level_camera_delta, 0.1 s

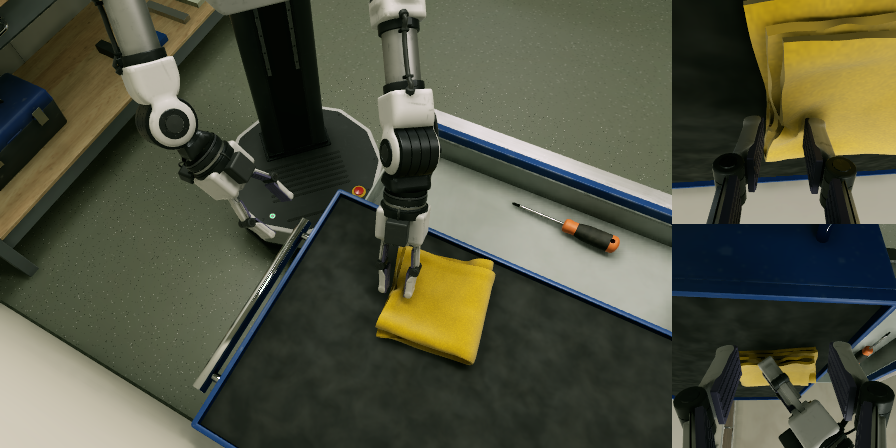R -135 711 413, 56 80 -21, 35 0 94, 60. L 56 768 312, -7 81 -58, 95 -12 -29, 28. Camera 1766, -5 88 48, 100 5 0

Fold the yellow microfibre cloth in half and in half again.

R500500500 L493499502500500500511
